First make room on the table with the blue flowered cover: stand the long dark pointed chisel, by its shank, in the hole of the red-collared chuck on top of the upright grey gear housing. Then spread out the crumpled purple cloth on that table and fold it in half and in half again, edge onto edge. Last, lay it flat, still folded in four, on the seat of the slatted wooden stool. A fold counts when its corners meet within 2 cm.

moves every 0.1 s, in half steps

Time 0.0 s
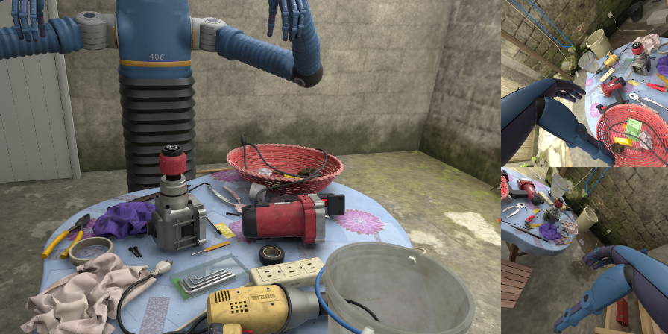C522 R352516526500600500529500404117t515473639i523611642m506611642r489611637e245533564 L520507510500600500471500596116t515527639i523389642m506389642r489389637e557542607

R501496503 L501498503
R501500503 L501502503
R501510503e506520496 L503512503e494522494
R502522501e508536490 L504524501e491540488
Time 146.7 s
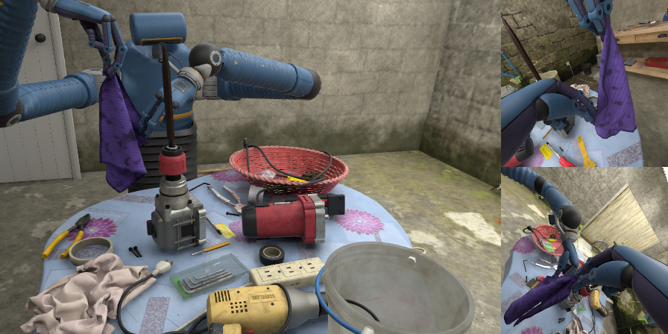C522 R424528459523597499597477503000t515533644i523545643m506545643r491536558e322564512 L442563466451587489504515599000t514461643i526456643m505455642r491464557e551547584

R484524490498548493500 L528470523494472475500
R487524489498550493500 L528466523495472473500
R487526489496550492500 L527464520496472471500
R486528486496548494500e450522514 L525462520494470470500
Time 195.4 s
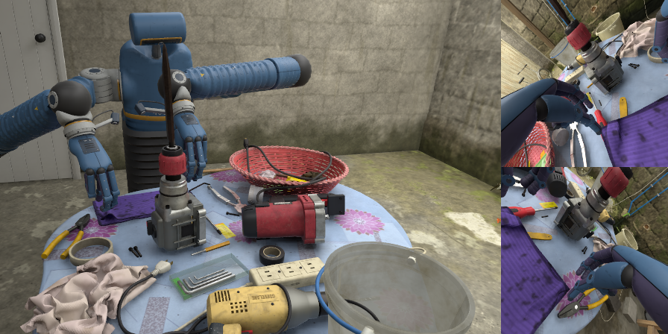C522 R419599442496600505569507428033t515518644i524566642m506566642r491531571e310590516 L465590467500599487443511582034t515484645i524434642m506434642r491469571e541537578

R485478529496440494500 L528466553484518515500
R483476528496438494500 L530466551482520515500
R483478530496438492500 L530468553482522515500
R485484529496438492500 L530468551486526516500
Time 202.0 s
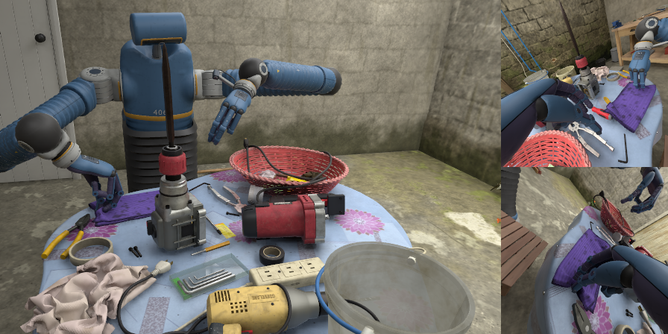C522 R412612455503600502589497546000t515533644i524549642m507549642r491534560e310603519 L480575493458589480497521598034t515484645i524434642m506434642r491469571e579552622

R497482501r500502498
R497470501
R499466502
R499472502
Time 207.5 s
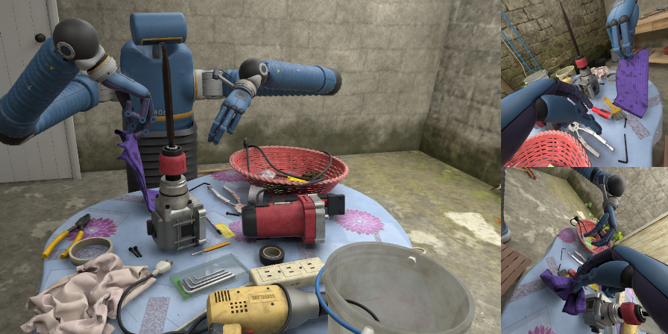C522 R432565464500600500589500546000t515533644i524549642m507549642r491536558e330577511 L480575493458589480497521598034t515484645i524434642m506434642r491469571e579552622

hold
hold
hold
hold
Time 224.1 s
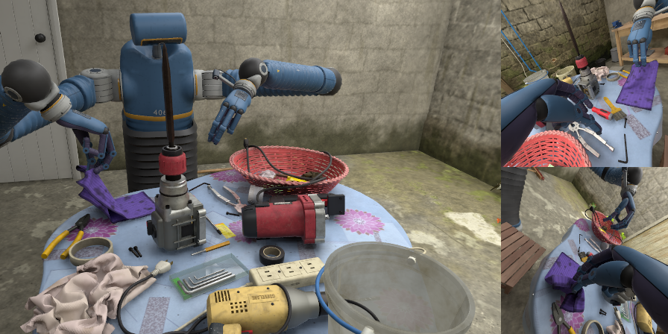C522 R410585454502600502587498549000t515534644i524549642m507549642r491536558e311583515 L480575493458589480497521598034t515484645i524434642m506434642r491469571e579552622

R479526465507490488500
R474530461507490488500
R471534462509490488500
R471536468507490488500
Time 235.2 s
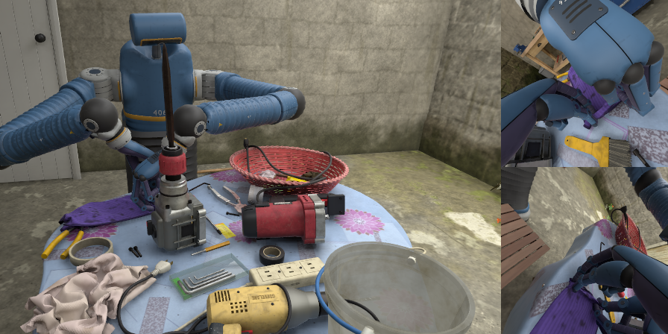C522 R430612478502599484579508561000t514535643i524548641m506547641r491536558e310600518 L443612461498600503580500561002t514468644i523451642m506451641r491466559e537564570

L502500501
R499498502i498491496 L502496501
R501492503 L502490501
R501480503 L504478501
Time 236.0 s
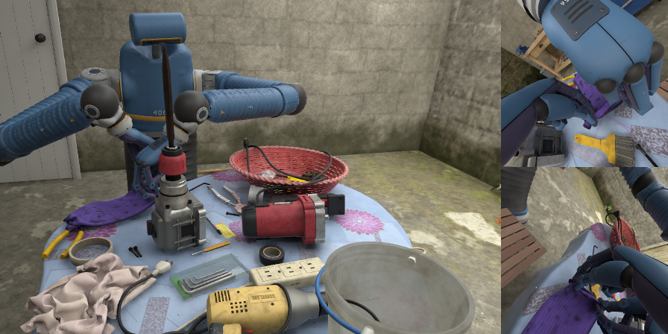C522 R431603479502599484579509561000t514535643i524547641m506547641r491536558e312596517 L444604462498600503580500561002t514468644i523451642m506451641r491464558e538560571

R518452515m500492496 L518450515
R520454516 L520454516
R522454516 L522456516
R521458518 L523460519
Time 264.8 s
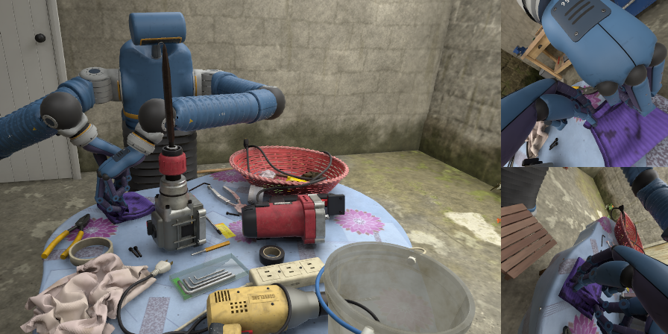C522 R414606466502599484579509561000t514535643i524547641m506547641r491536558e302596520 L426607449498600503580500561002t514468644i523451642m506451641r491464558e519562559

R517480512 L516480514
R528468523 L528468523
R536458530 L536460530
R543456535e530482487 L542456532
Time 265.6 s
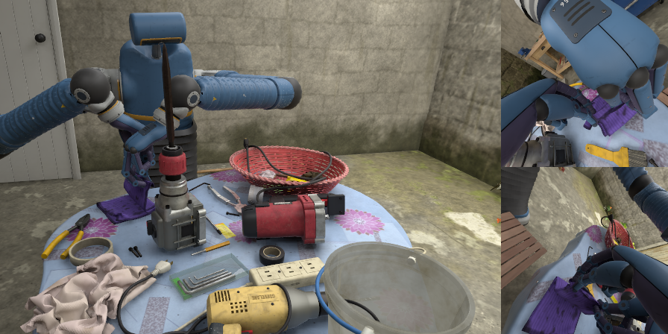C522 R428593478502599483579509561000t514535643i524547641m506547641r491536558e312590516 L440593460498600502580500561002t514468644i523451642m506451641r491464558e534554569

R527474525 L525476524
L511486510
R500496500 L500494500
R485504488 L484504490
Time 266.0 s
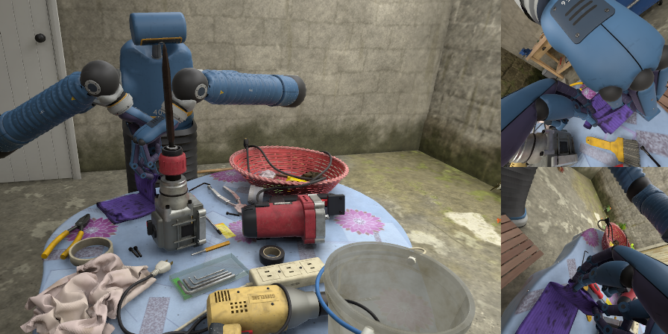C522 R432590480502599483579509561000t514535643i524547641m506547641r491536558e315589515 L443590462498600503580500561002t514468644i523451642m506451641r491464558e536553571

R476510483 L476510483
R471520479 L472518477
R471526479 L470524476e463516474
R472530477 L470530476
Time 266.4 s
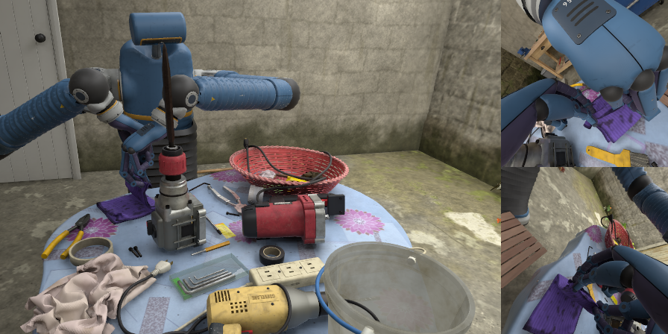C522 R426595476502599484579508561000t514535643i524547641m506547641r491536558e311591516 L438595458498600503580500561002t514468644i523451642m506451641r491464558e530555566

R472530477 L470532478
R471532479 L473532480
R473530480 L475532480
R476526483 L479526482
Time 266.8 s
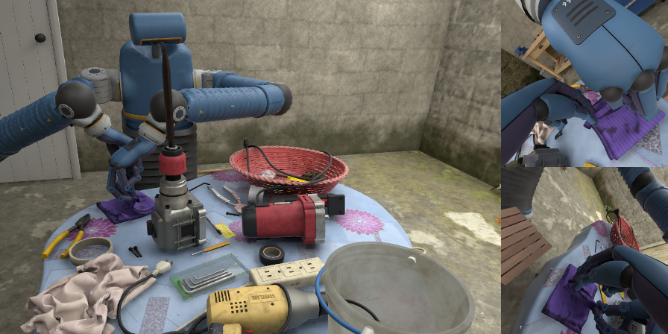C522 R420602470502599484579508561000t514535643i524547641m506547641r491536558e307595518 L432602452498600503580500561002t514468644i523451642m506451641r491464558e524559562

R481522487e490508505 L481522487
R486516491 L488516491
R491508495 L493510495
L496502501
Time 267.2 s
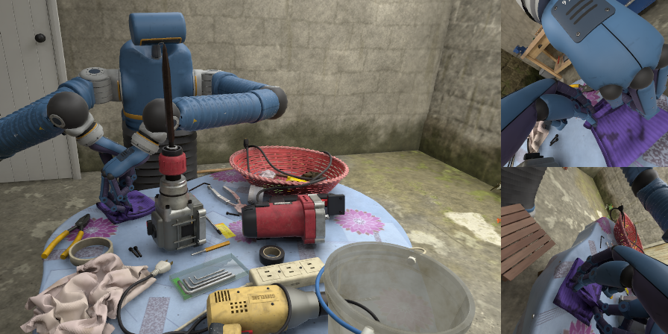C522 R416607468502599484579509561000t514535643i524547641m506547641r491536558e304596519 L428607450498600503580500561002t514468644i523451642m506451641r491464558e520562560

hold
hold
hold
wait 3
L504494501
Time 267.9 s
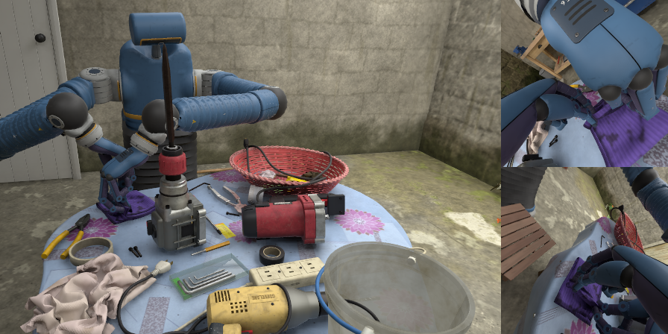C522 R416607468502599484579509561000t514535643i524547641m506547641r491536558e304596519 L428607450498600503580500561002t514468644i523451642m506451641r491464558e520562560

R501496503
hold
hold
hold
hold
L501496503
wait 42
R500496500 L499496502t502478498
R498496499t502514499i498496498m500497498r500499502 L498496499t501485499i499505497m500504497r500501502
R494496498t501498501i499507500m500508500r500497507 L494496498t501501501i500494500m500494500r500503507e484502492
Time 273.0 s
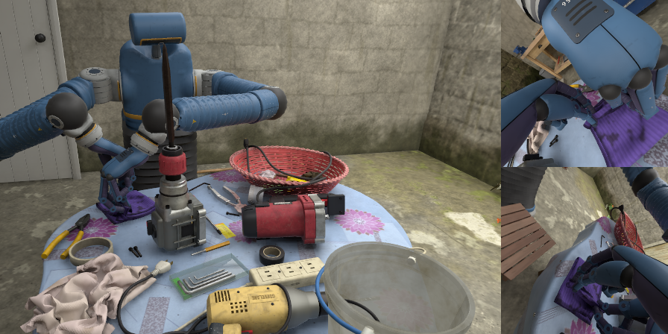C522 R416607467502599484579509561000t514535643i524548641m506547641r491535558e304596519 L428607449498600503580500561002t514468644i523451642m506450642r491464558e520562560

R492496497t501485501i500515501m500516501r500498508 L492496497t500512500i500486500m500487500r500502509
R492494497t501481501i500515501m500515501r500499507 L492494497t500515500i500486500m500487500r500501507
R493496495t500486500r500498506 L494496498r500502506
R493496495t500495500i500503500 L495496496i500497500m500497501
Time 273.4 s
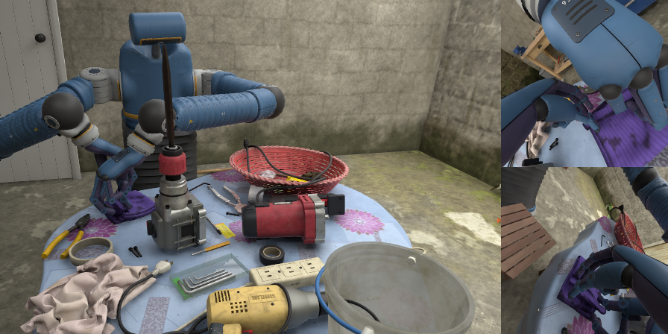C522 R415607466502599484579509561029t515520645i524563642m507564642r491533567e303596519 L426607449498600503580500561028t515479644i523436642m506436641r491467568e518561559

R495494496r500499502 L492494497t500501500
R494494498t500501500 L492494497
R494496498 L492494497m500501500
R494496498 L494496498
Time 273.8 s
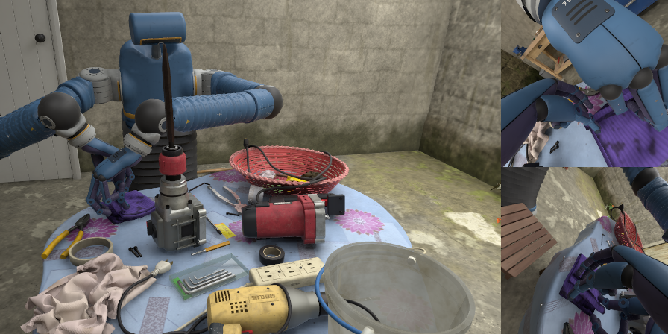C522 R413607465502599484579509561032t515518645i524565642m507565642r491531570e302596520 L425607447498600503580500561031t515481644i523435642m506435642r491469570e516561558

R496496499
L500496500
hold
hold
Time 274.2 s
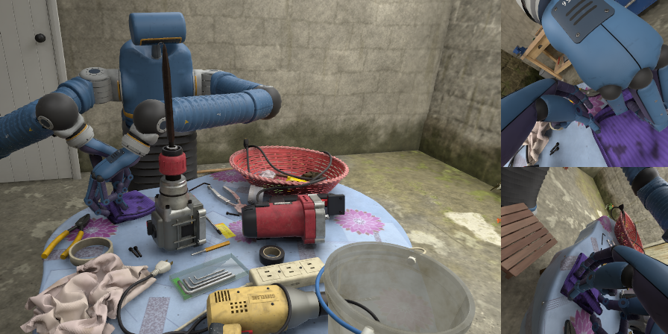C522 R412607464502599484579509561031t515519645i524565642m507565642r491531570e302596520 L424607447498600503580500561031t515481644i523435642m506436642r491469570e515561558

hold
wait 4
R498496499 L497494501
R493498495 L494494498
R488498493 L491494497
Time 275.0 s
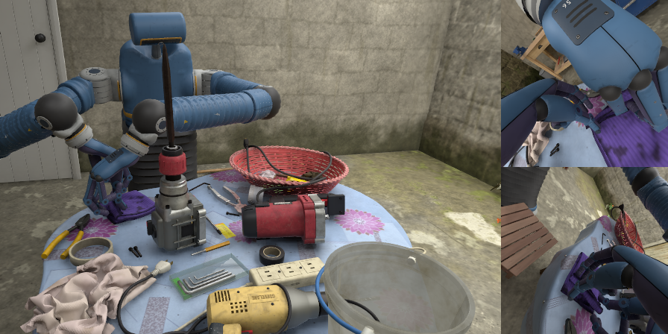C522 R411607464502599484579509561031t515519645i524565642m507565642r491531570e302596520 L423606446498600503580500561031t515481644i523435642m506436642r491469570e514561557

R484498490 L489496494
R483496488 L488496493
R483496488 L486496493
R483496489 L486496493
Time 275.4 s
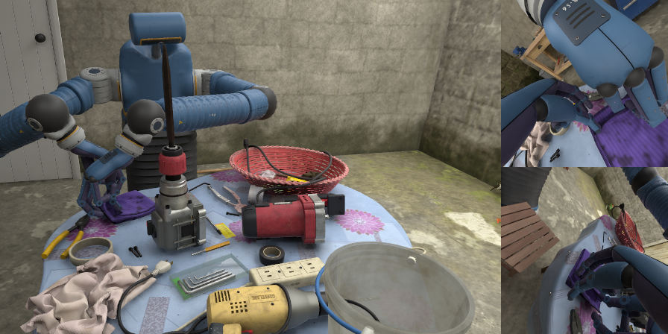C522 R408607461502599484579508561031t515519645i524565642m507565642r491531570e300596520 L421606444498600503580500561031t515481644i523435642m506436642r491469570e511561556

R483496489 L488494493
R484492490 L488492493
R486484491 L488486493
R490470492 L491474495e474492490
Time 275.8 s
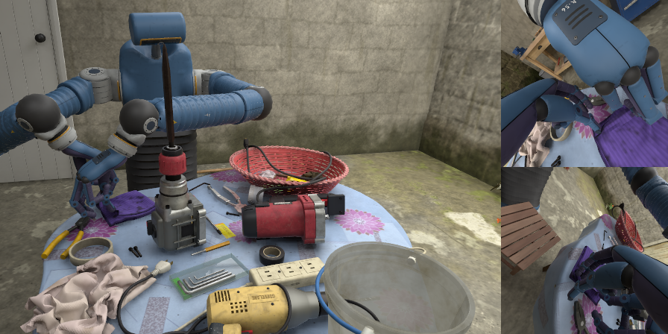C522 R404606458502599484579508561031t515519645i524565642m507565642r491531570e299595521 L417605442498600503580500560031t515481644i523435642m506436642r491469570e507561554

R493460495 L496464494e474486490
R496462499 L497464497
R497472501 L496474499
R499484502 L500486500
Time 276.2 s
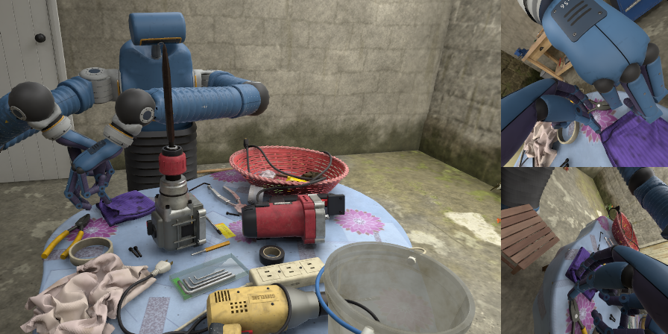C522 R403599457502599484579509561031t515519645i524565642m507565642r491531570e300592520 L416599441498600503580500561031t515481644i523435642m506436642r491469570e505557554

hold
hold
L501494503
hold
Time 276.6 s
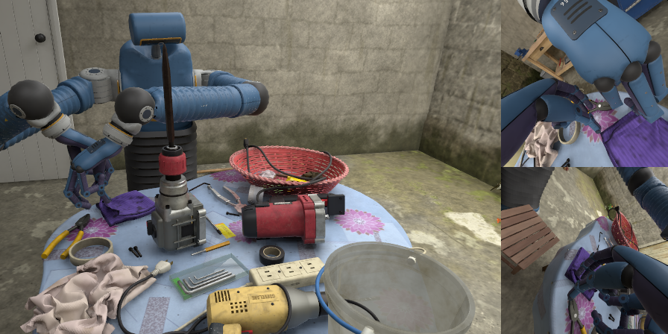C522 R403599457502599484579509561031t515519645i524565642m507565642r491531570e300592520 L416599441498600503580500561031t515481644i523435642m506436642r491469570e505557554

hold
R514498509501500504500e513496494 L512496509495500507500
R527500520504500508500 L524498517493500514500
R540502530504502512500 L541502523487500523500
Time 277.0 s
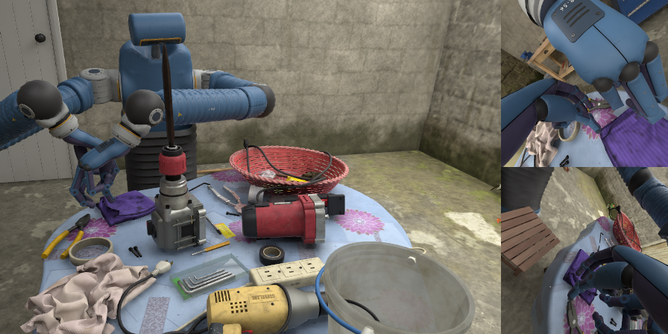C522 R405599459499599485579510561031t515519645i524565642m507565642r491531570e302590519 L419599442493600500579505561031t515481644i523435642m506436642r491469570e510560556

R543508533504502512500 L542504526486500527500e578556532
R535516526503500510500 L534516523491500520500
R518524515502500505500 L518522515497500509500
R503524503 L502522505499500504500
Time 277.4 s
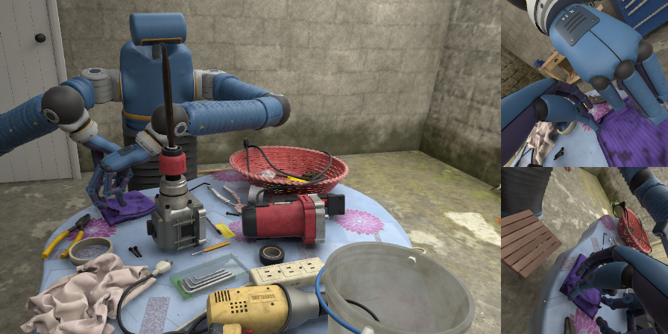C522 R412604464492599487578514560031t515519645i524565642m507565642r491531570e306591517 L424603446480598493578520560031t515481644i523435642m506436642r491469570e524568561

R493516495 L495514496
R490506492 L494508494
R488502491 L492504493
R483500489 L490502492
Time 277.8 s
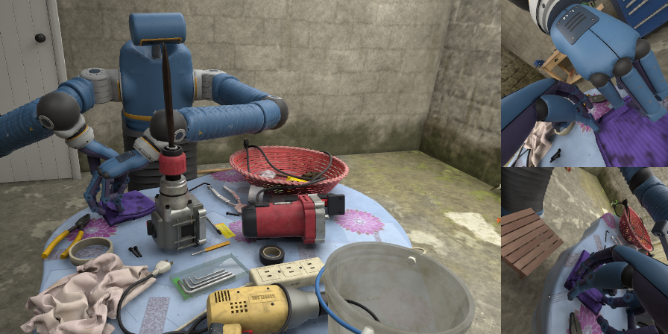C522 R409607462492599488578514561031t515519645i524565642m507565642r491531570e306593518 L423606444479598493577521560031t515481644i523435642m506436642r491469570e522570561

R481500489 L490500492
R483498489 L490498492
R486498491 L491498495
R489502494 L494502498
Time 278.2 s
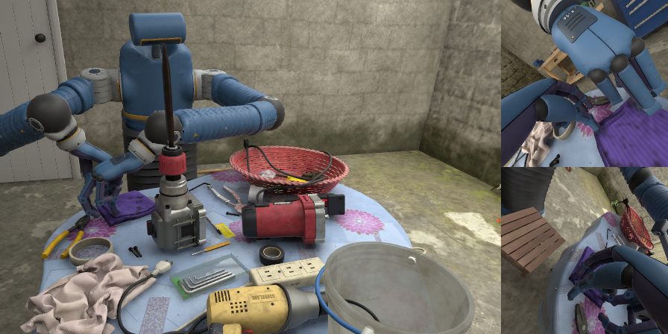C522 R406607459492599488578514561031t515519645i524565642m507565642r491531570e304593518 L420606442479598493578521560031t515481644i523435642m506436642r491469570e519571559

R493504495 L499504497
R496506499 L500506500
R499504502 L499504502
R501500503
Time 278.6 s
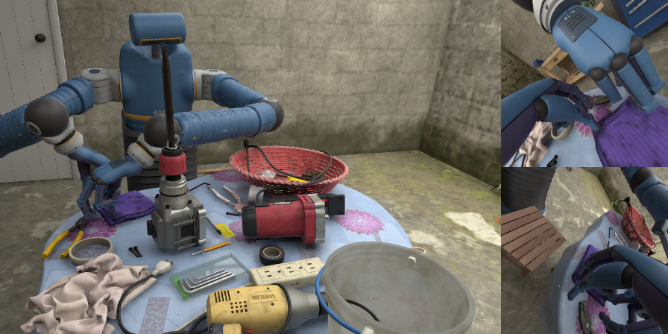C522 R405609459492599488578514561031t515519645i524565642m507565642r491531570e303594519 L420608441479598493578521560031t515481644i523435642m506436642r491469570e518572559

R501492503e505496498 L501492503
R501480503e505490498 L501480503
R501466503 L501468503
R501458503 L499458502e489482496
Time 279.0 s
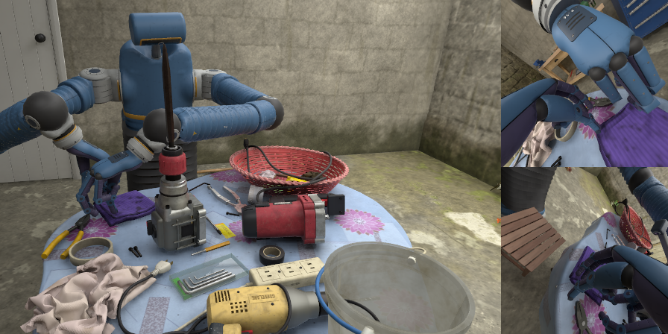C522 R405605459492599487578514561031t515519645i524565642m507565642r491531570e303591518 L420604441479598493578521560031t515481644i523435642m506436642r491469570e518570559

R501458503 L500456500
R502462501 L500460500
R502470501 L501472503
R501484503 L501482504
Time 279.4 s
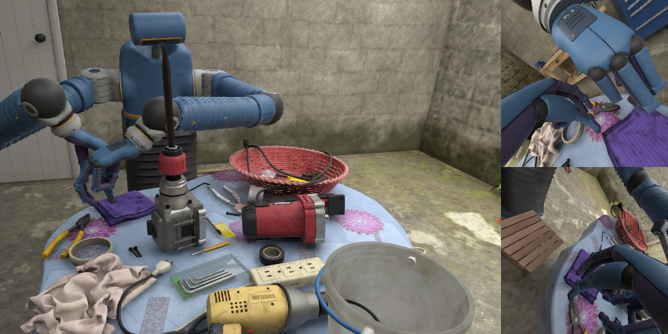C522 R405598459492599487578514561031t515519645i524565642m507565642r491531570e305588517 L420598441479598493577521560031t515481644i523435642m506436642r491469570e517566558

hold
hold
hold
R501494503 L503504499497500503500
L504514495496500505500
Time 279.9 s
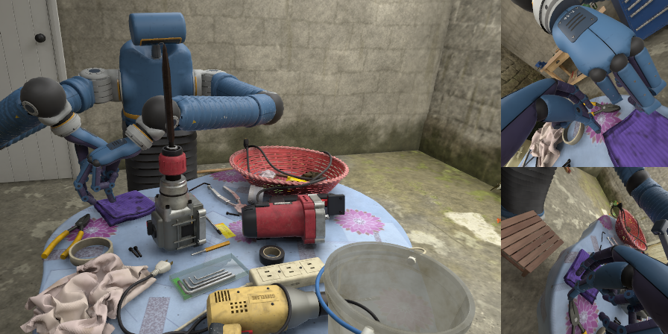C522 R405598459492599488578514561031t515519645i524565642m507565642r491531570e305588517 L420597441479597492577521560031t515481644i523435642m506436642r491469570e518567559

L507526492495500509500
L508532490491500512500
L508528495493500508500
L505520498496500505500
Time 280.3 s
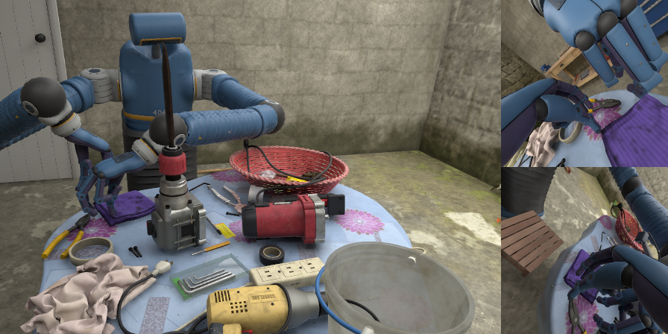C522 R405598459492599488578514561031t515519645i524565642m507565642r491531570e305588517 L421605439472595488576529558031t515481644i523435642m506436642r491469570e520575559

L502514501e492518497
L501516503
L501510503
L501506503
